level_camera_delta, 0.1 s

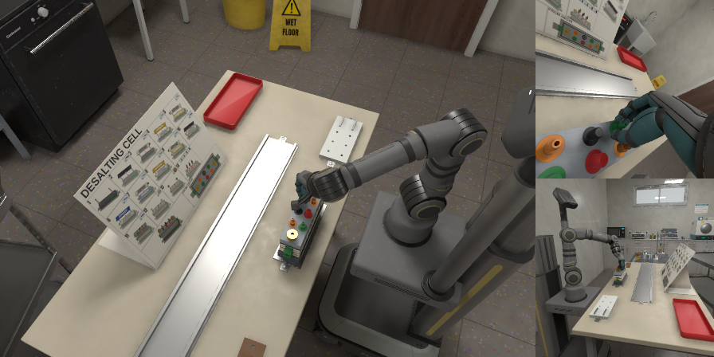R 93 922 624, 0 100 0, -27 0 96, 12, tips 13 26 105, 21 49 106, 6 51 105. Base. Camera 1033, 0 80 60, 100 0 0

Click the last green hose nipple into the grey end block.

R500498499500500500520t500490500i500512500m500511500 B500500500
